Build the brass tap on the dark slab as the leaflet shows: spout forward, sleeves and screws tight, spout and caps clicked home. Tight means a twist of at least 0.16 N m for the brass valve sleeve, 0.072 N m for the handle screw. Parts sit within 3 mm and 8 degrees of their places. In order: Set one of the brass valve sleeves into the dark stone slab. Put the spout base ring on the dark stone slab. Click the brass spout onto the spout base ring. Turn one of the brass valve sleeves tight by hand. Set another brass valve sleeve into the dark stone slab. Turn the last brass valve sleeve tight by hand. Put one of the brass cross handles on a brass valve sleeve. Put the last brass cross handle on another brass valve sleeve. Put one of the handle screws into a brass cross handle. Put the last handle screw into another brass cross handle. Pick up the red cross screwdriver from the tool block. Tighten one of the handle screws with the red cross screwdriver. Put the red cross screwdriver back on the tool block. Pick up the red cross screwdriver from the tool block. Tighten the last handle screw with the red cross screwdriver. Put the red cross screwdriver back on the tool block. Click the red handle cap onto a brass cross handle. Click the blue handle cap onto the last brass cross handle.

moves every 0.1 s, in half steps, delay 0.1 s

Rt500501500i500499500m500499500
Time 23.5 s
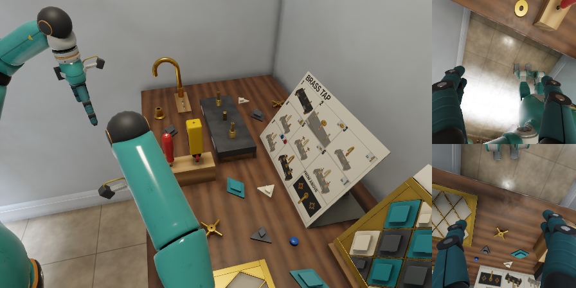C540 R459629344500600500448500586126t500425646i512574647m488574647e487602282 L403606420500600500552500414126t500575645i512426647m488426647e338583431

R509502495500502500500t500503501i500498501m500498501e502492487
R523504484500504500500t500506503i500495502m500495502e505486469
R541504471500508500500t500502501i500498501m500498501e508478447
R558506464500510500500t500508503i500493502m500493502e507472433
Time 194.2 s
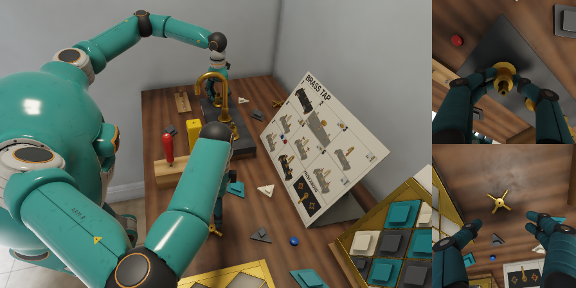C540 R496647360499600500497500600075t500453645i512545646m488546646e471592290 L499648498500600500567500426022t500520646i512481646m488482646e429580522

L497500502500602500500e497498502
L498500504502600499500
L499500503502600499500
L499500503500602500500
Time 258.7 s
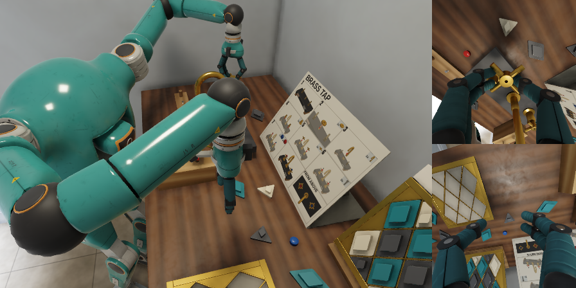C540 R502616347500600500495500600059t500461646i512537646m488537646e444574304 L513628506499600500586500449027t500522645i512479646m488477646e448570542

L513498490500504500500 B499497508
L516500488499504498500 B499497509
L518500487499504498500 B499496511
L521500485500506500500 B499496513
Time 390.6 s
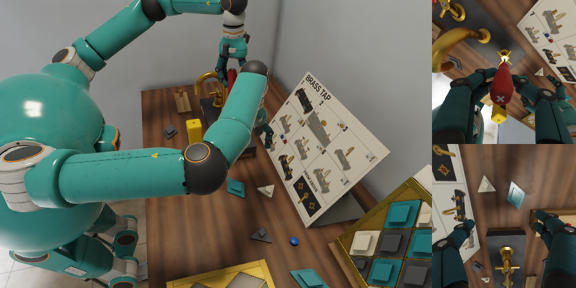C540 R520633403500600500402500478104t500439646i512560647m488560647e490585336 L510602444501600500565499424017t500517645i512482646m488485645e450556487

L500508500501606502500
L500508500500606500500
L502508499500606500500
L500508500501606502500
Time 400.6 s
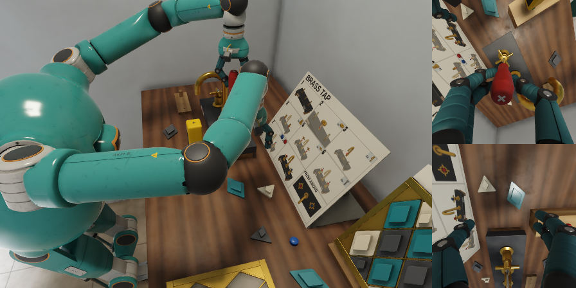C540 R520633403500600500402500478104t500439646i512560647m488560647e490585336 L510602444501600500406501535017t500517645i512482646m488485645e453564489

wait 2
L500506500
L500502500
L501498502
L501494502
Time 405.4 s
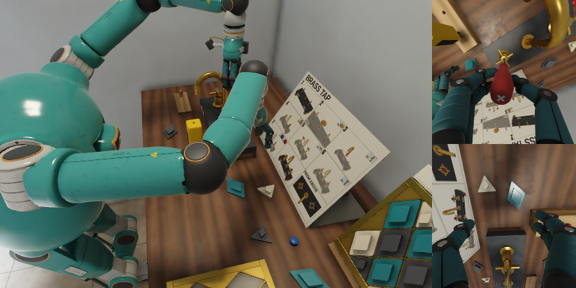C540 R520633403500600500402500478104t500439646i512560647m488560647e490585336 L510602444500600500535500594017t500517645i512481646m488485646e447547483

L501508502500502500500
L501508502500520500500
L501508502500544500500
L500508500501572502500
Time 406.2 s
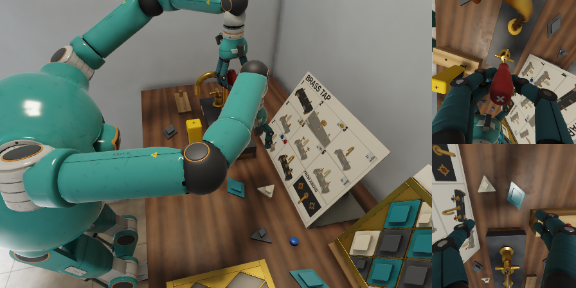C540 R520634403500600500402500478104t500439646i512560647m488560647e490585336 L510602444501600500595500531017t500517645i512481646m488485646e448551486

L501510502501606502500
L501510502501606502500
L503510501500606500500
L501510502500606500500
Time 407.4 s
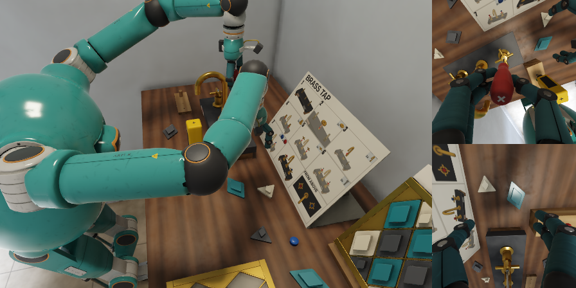C540 R520633403500600500402500478104t500439646i512560647m488560647e490585335 L510602444501600500455501411017t500517645i512481646m488485646e452561488

L500508500499606503500
L500508500499606503500t500475488m500515494
L500508500500606500500
L500508500500606500500
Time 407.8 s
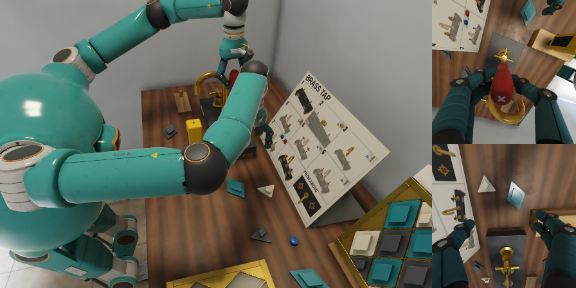C540 R520634403500600500402500478104t500439646i512560647m488560647e490585336 L510602444501600500405501469017t500517645i512481646m488485645e453563488

L499508503501602502500
L500508500501582502500
L500508500501560502500
L500508500501534502500
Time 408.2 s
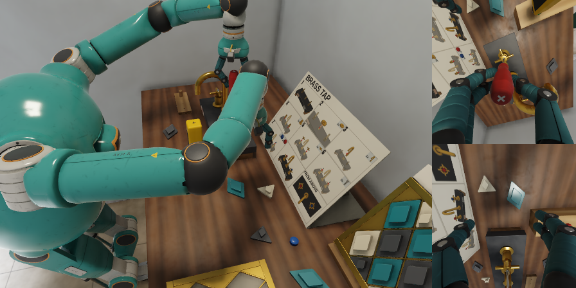C540 R520633403500600500402500478104t500439646i512560647m488560647e490585336 L510602444501600500404501529017t500517645i512481646m488485645e453565489

hold
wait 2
L500506500
L500502500
L500498500
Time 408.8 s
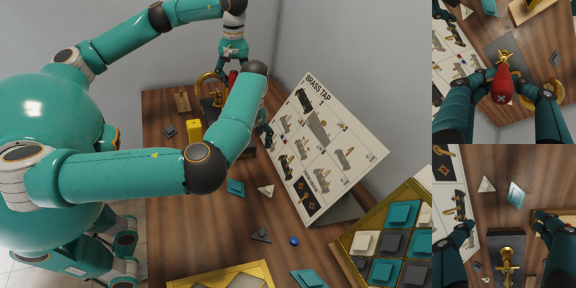C540 R520633403500600500402500478104t500439646i512560647m488560647e490585336 L510602444501600500406501535017t500517645i512481646m488485645e454565488

L500494500
L500490500
L500490500500496500500
L500496500500478500500e498488497
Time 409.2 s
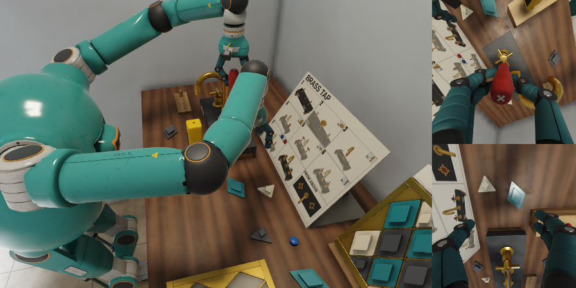C540 R520633403500600500402500478104t500439646i512560647m488560647e490585336 L510601444500600500406500534017t500517645i512481646m488485645e454564488

L502500499500456500500
L502500499500428500500
L500500500498408501500
L498500501500398500500
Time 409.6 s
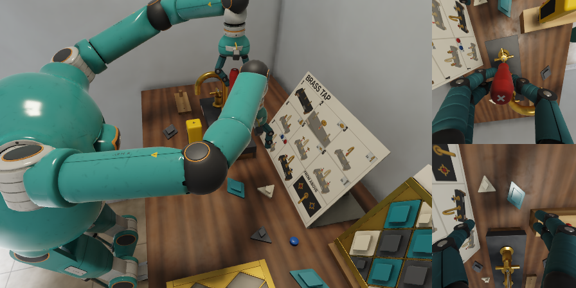C540 R520633403500600500402500478104t500439646i512560647m488560647e490585336 L510601444500600500401500484017t500517645i512481646m488485645e453562487

L499500503500396500500
L500500500500396500500
L500500500500396500500e493484500
Re502504499 L499500498500396500500
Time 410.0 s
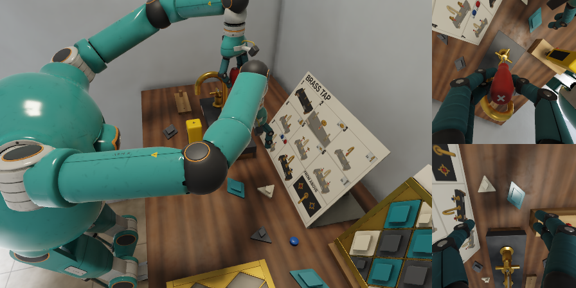C540 R520633403500600500402500478104t500439646i512560647m488560647e490584336 L510601444500600500442500419017t500517645i512481646m488485645e452560487

L500500500500396500500e493488500
L500506500500396500500
L502492499499396498500
L500502500500396500500
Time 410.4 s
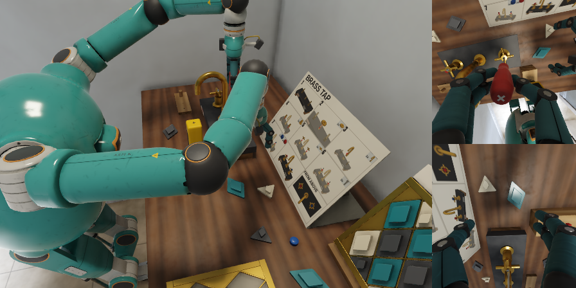C540 R520633403500600500402500478104t500439646i512560647m488560647e490585336 L510601444500600500516500401017t500517645i512481646m488485645e451558487

L501500502500396500500e494484497
L500500500500396500500
L500500500500396500500
L500504500500398500500
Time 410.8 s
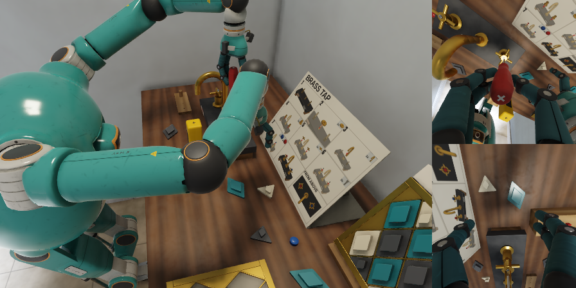C540 R520634403500600500402500478104t500439646i512560647m488560647e490585336 L510601444500600500581500442017t500517645i512481646m488485645e450555486

L500498500500398500500
L501498502500396500500e493482492
L500498500500396500500
L499498498500396500500
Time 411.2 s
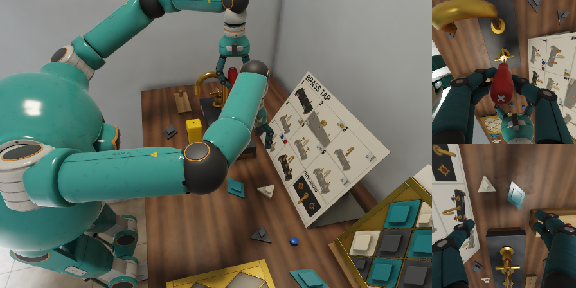C540 R520634403500600500402500478104t500439646i512560647m488560647e490585336 L510601444500600500599500516017t500517645i512481646m488485645e449551485

L499500498500396500500
L498502501500396500500
L498502501500398500500e490482492
L501500502500418500500
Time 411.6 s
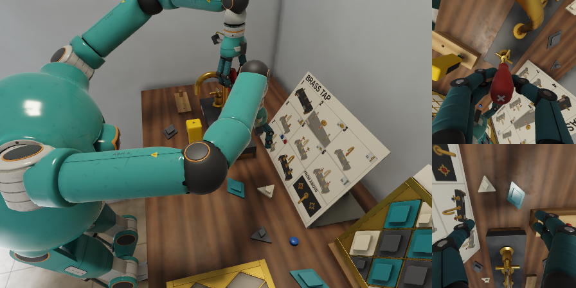C540 R520633403500600500402500478104t500439646i512560647m488560647e490585336 L510601444500600500560500580017t500517645i512481646m488485645e447548484

L500498500500440500500
L500496500499468498500
hold
hold
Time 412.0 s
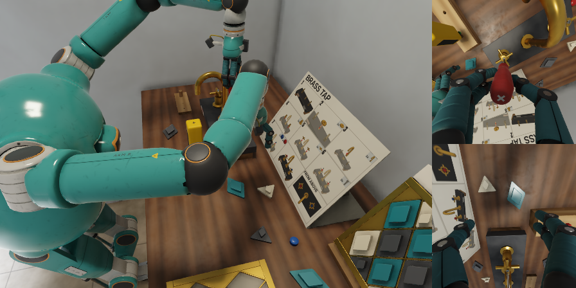C540 R520633403500600500402500478104t500439646i512560647m488560647e490585335 L510601444501600500535500594017t500517645i512481646m488485645e446547483

hold
Lt500476489i500523491m500514495
L500502500t500478490i500521491m500512495
L500504500t500480491i500520492m500511496
L500504500t500481492m500510497
L500506500t500482493m500509497
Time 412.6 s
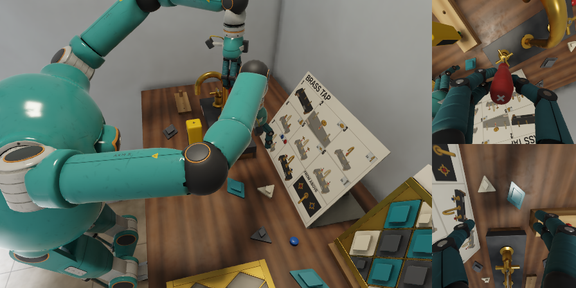C540 R520633403500600500402500478104t500439646i512560647m488560647e490585336 L510602444500600500535500594017t500517645i512481646m488485646e446547483

L499506498t500483493i500519493
L499506498
L500506500t500483493i500518493m500508497
L501508502
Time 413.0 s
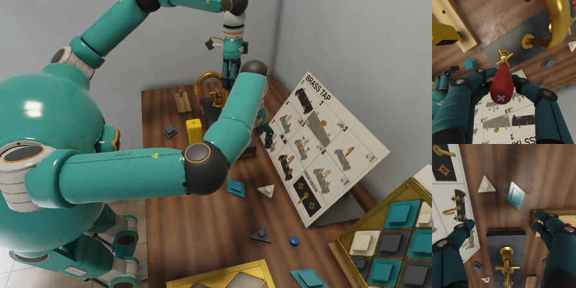C540 R520633403500600500402500478104t500439646i512560647m488560647e490585336 L510602444501600500535500594017t500518645i512481646m488485646e446547484

L503510501501502502500
L503508501501522502500
L502508499500546500500
L501508502500572500500
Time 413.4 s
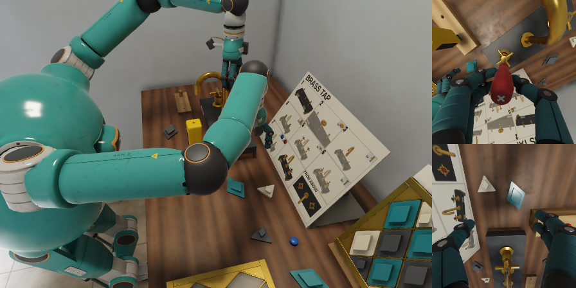C540 R520634403500600500402500478104t500439646i512560647m488560647e490585336 L510602444501600500550500586017t500518645i512481646m488485646e447548484

L499508503501592502500
L501510502501604502500
L502510499500606500500e506514506
L501510502500606500500
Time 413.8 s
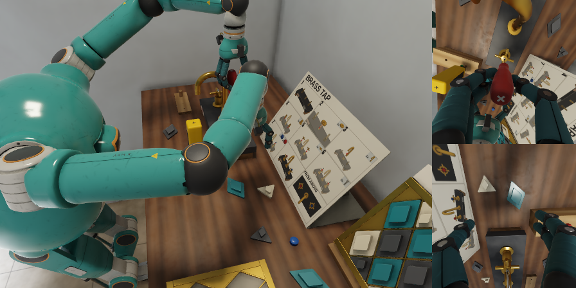C540 R520634403500600500402500478104t500439646i512560647m488560647e490585336 L510602444500600500595500531017t500517645i512481646m488485646e448551485

L501510502500604500500
L501510502500604500500
L500510500501606502500
L500510500501606502500
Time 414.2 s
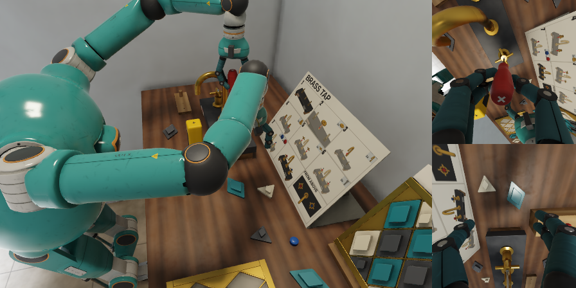C540 R520633403500600500402500478104t500439646i512560647m488560647e490585336 L510602444500600500589500454017t500518645i512481646m488485646e450555486

L498510501500606500500e504512507
L499510503500606500500
L499508503500606500500
L501508502500604500500
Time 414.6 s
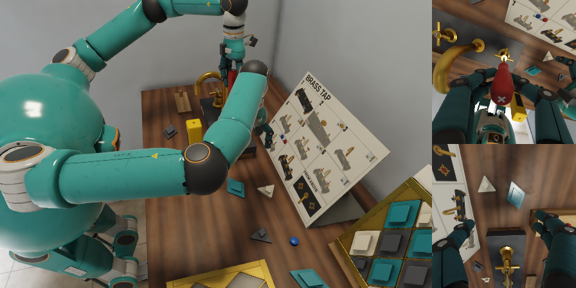C540 R520633403500600500402500478104t500439646i512560647m488560647e490585336 L510602444500600500531500405017t500518645i512481646m488485646e451557488

L503508501501606502500
L500508500501606502500
L500508500500606500500e504508502
L501508502500606500500
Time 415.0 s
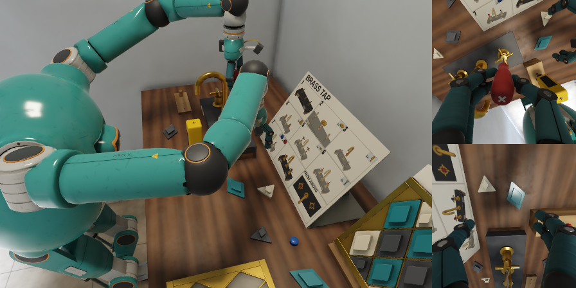C540 R520633403500600500402500478104t500439646i512560647m488560647e490585336 L510602444500600500455500411017t500518645i512481646m488485645e452560488

L501508502500606500500
L500508500501604502500
L500506500501604502500
L500506500501606502500
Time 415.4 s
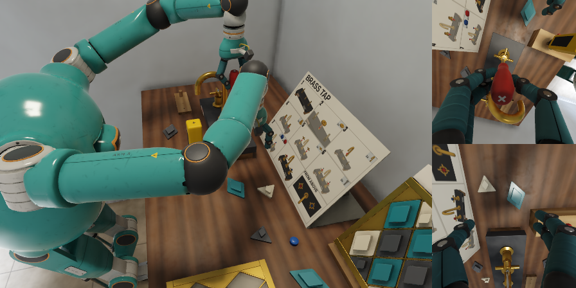C540 R520634403500600500402500478104t500439646i512560647m488560647e490585336 L510602444500600500405500469017t500518645i512481646m488485645e453563488

L501508502500604500500
L500508500500584500500
L498506501501560502500
L500506500501534502500
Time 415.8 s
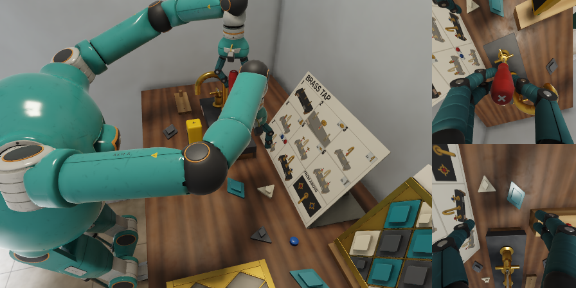C540 R520633403500600500402500478104t500439646i512560647m488560647e490585336 L510602444500600500404501530017t500518645i512481646m488485645e453565489

hold
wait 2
L501504502
L499502503
L498496501
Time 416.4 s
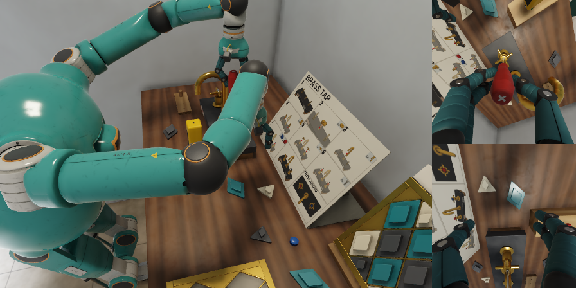C540 R520633403500600500402500478104t500439646i512560647m488560647e490585336 L510602444500600500406500535017t500518645i512481646m488485646e453565489

L499492498
L501490497
L502492499500498500500
L502496499500478500500e496490498
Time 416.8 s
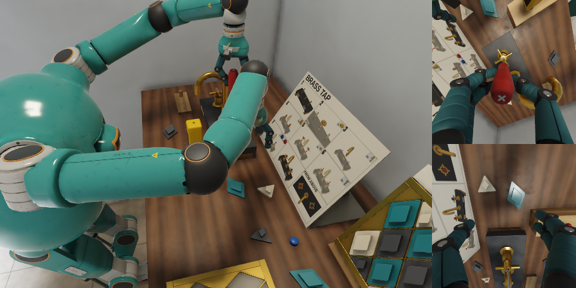C540 R520633403500600500402500478104t500439646i512560647m488560647e490585336 L510601444500600500406500534017t500518645i512481646m488485646e453564488

L500500500500454500500
L500500500500428500500
L500504500500408500500
L500500500500398500500
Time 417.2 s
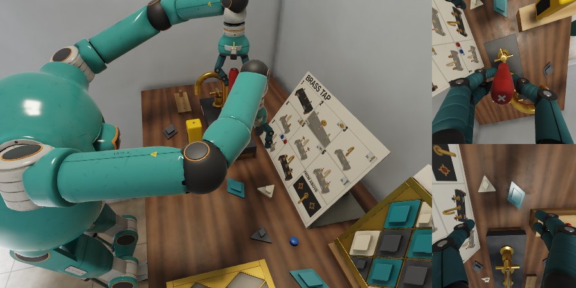C540 R520634403500600500402500478104t500439646i512560647m488560647e490585336 L510601444500600500400500494017t500518645i512481646m488485646e453562488

L500500500500396500500
L500500500500396500500e496484498
L500500500500396500500
L500500500500398500500
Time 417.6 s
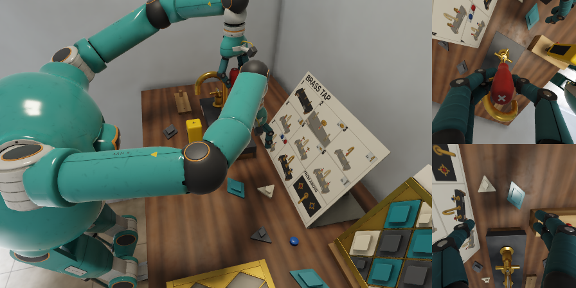C540 R520633403500600500402500478104t500439646i512560647m488560647e490585336 L510601444500600500434500425017t500518645i512481646m488485646e452560487

L500500500500396500500
L500500500500396500500
L501500502500394500500e494486497
L501500502500396500500
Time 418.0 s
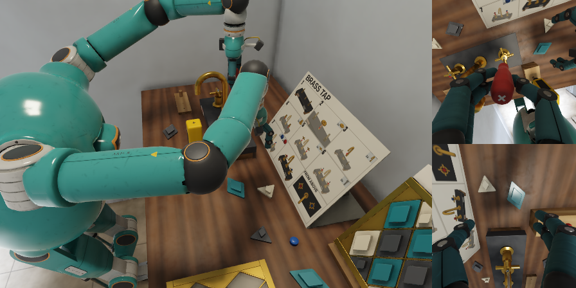C540 R520633403500600500402500478104t500439646i512560647m488560647e490585336 L510601444500600500506500400017t500518645i512481646m488485646e451557487

L500500500500396500500
L500494500499396498500
L498504501500396500500
L498504501500396500500e492480495
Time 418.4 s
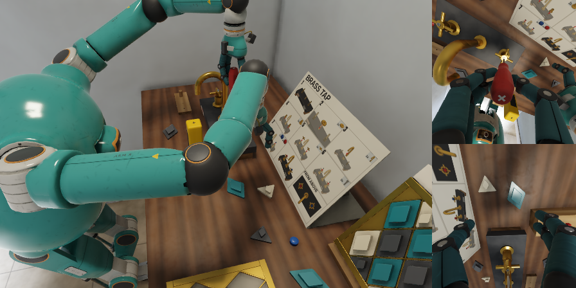C540 R520633403500600500402500478104t500439646i512560647m488560647e490585335 L510601444500600500575500434017t500518645i512481646m488485646e450555487

L500502500500396500500
L500498500500396500500
L500500500500396500500
L502498499500396500500
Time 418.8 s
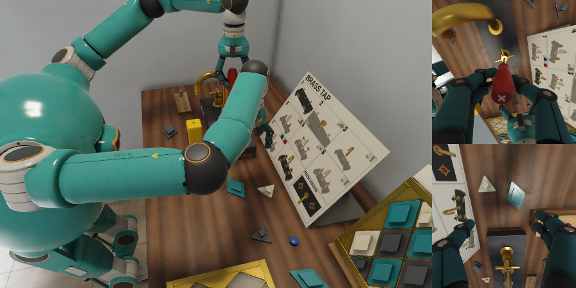C540 R520634403500600500402500478104t500439646i512560647m488560647e490585336 L510601444500600500600500506017t500518645i512481646m488485646e448551485

L500500500500396500500
L500500500500396500500
L500500500500400500500
L500500500498418501500e493484492
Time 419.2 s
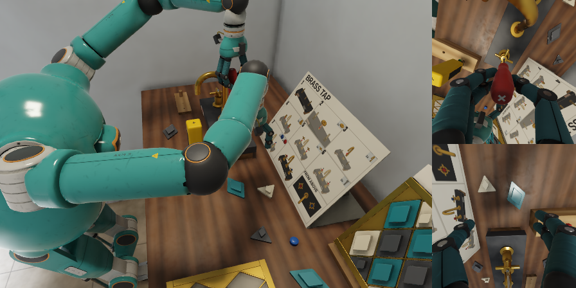C540 R520633403500600500402500478104t500439646i512560647m488560647e490585336 L510601444500600500567500575017t500518645i512481646m488485646e447549484

L500500500500440500500
L499500498500468500500
hold
hold
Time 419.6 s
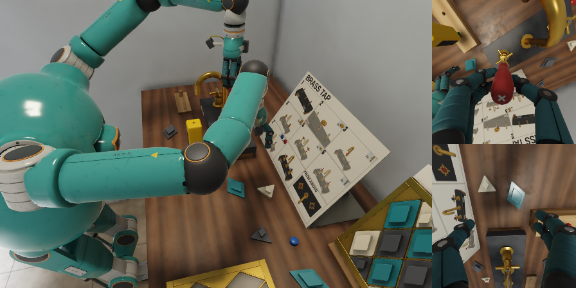C540 R520634403500600500402500478104t500439646i512560647m488560647e490585336 L510602444500600500535500594017t500518645i512481646m488485646e446547483

L500498500500500500500
hold
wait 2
L503500501
L503498501
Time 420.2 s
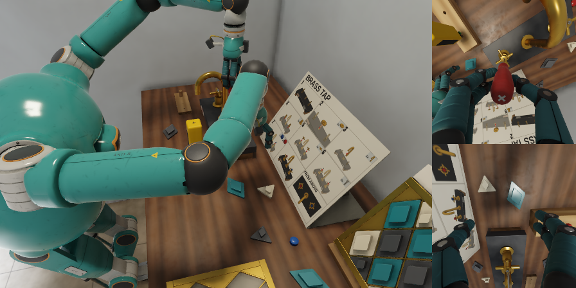C540 R520633403500600500402500478104t500439646i512560647m488560647e490585336 L510601444500600500535500594017t500518645i512481646m488485646e447547483

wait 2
L500500500
L500502500
L500504500
L498504501
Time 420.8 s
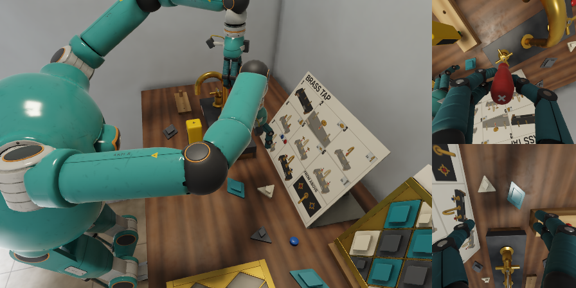C540 R520633403500600500402500478104t500439646i512560647m488560647e490585336 L511601444500600500535500594017t500518645i512481646m488485646e447547483

L498504501
L500504500
L502506499
L502506499
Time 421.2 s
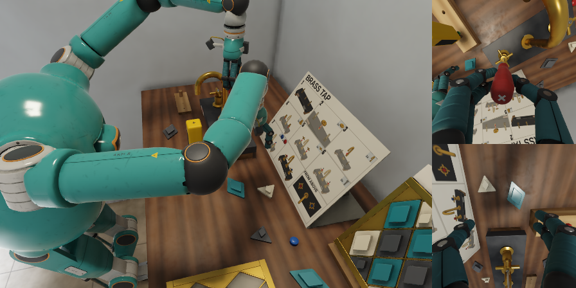C540 R520633403500600500402500478104t500439646i512560647m488560647e490585336 L510602444500600500535500594017t500518645i512481646m488485646e447547483

L502508499
L501508502
L501508502
hold
hold
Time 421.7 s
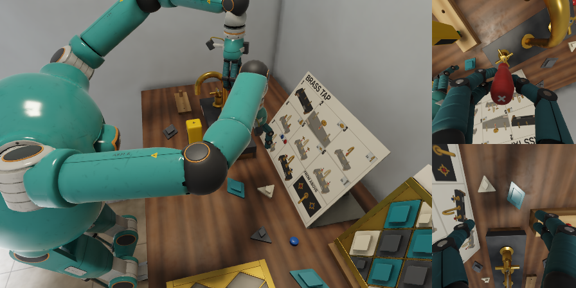C540 R520634403500600500402500478104t500439646i512560647m488560647e490585336 L511602444500600500535500594017t500518645i512481646m488485645e447548483

L500508500500522500500
L501508502500546500500
L502508503500572500500
L501510502501594502500
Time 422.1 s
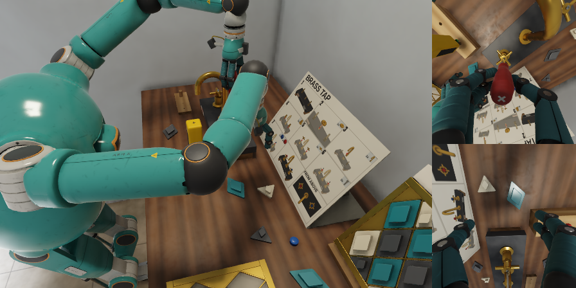C540 R520634403500600500402500478104t500439646i512560647m488560647e490585336 L511602444500600499563500578017t500518645i512481646m488485645e447549484

L501510502501602502500
L500510500500604500500
L501508502500606500500e504512507
L501508502500606500500
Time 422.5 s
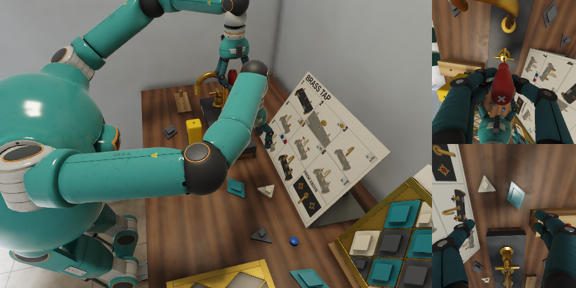C540 R520633403500600500402500478104t500439646i512560647m488560647e490585336 L511602444500600500599500511017t500518645i512481646m488485645e449552486

L501510502500604500500
L501510502500606500500
L501510502502606499500
L501510502503602501500
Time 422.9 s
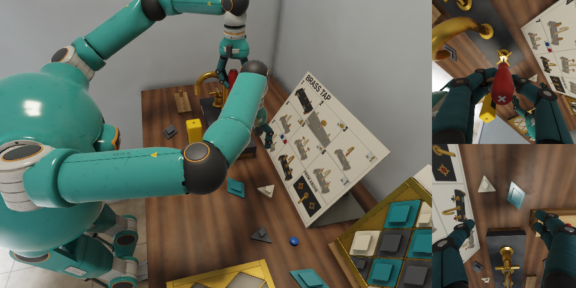C540 R520634403500600500402500478104t500439646i512560647m488560647e490585336 L511602444501600500578499438017t500518645i512481646m488485645e450556487

L501508502501584502500
L501508502500560500500
L501508502500532500500
hold
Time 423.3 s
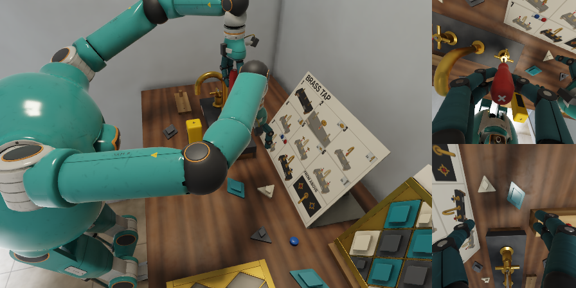C540 R520633403500600500402500478104t500439646i512560647m488560647e490585336 L511602444501600500543500410017t500518645i512481646m488485645e451558487

hold
hold
L501508502501522502500
L501508502501548502500i500517494m500507498e501506502
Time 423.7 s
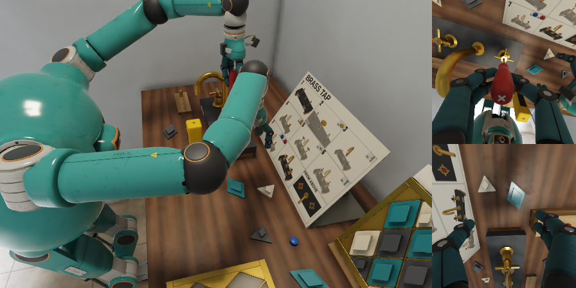C540 R520633403500600500402500478104t500439646i512560647m488560647e490585336 L511602444501600500536500407017t500518645i512481646m488485645e451558487

L500510500500574500500
L500510500500594500500
L501510502501602502500
L501510502501606502500
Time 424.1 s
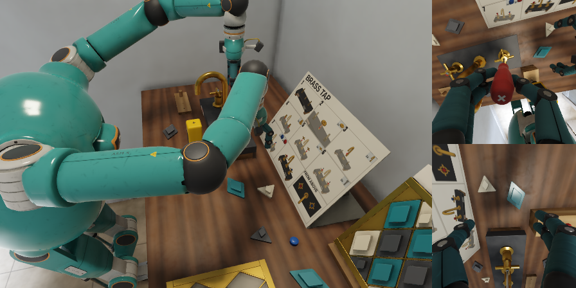C540 R520633403500600500402500478104t500439646i512560647m488560647e490585336 L511602444501600500473500404017t500518645i512481646m488485646e452560488

L501510502501606502500e504510502
L500508500501606502500
L500508500501606502500
L501510502500604500500
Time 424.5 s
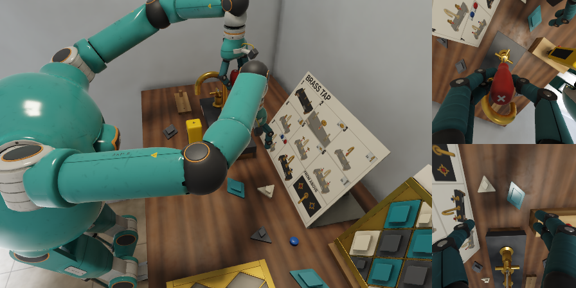C540 R520633403500600500402500478104t500439646i512560647m488560647e490585336 L511602444500600500413500451017t500517645i512481646m488485646e453562488

L501510502500606500500
L501510502501602502500
L501510502501584502500
L501510502501560502500
